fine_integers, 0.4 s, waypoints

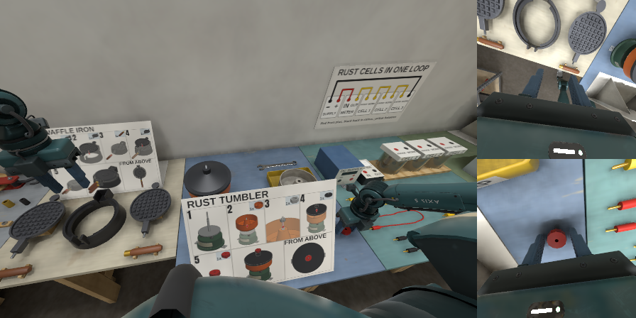R 296 -480 16, 0 0 -100, -11 -99 0, 50. L 499 306 286, 0 0 -100, -1 -100 0, 50. Base. Head -16 41. Camera 110 -23 619, 73 -21 -66, -27 -96 0
29635,-48038,1608,31360,-1668,47,4977,49869,30572,28622,31385,-89,76,5007,0,0,0,-2777,7146

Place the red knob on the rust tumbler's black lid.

29641,-48030,1610,31362,-1666,48,977,49868,30552,28617,31390,-91,73,5007,-8,5,2,-2779,7134
